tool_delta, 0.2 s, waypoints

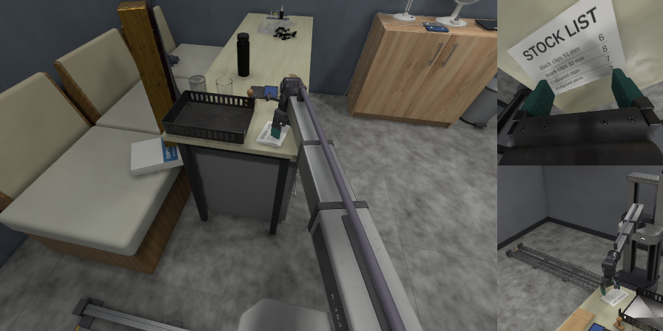R 139 592 740, -6 100 2, 63 2 78, 94. Camera 1380, 0 74 67, 100 0 0

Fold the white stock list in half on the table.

R495501500499494468500
